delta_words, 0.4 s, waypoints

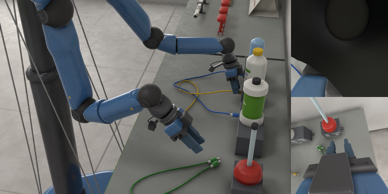R 136 854 991, 66 73 -17, -25 0 -97, 30. L 380 1042 1591, 26 96 -6, -24 0 -97, 30. Base. Camera 1909, -2 56 83, 100 3 0

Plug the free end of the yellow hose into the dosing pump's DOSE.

R right 0 L left 36 up 33 near 11 cw 11 open 3 B500500500
